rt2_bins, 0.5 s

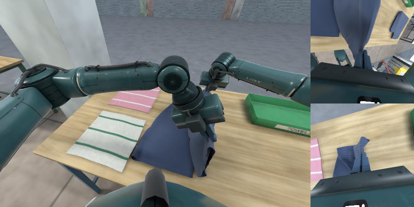R 638 -274 970, 48 -13 -87, -27 -96 0, 3. L 303 -152 1050, -16 -55 -82, -25 -78 58, 3. Base. Head 0 42. Camera 113 0 1343, 74 0 -67, 0 -100 0

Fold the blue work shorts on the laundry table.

0 137 155 111 118 125 131 251 142 167 98 127 130 131 252 128 128 128 128 128
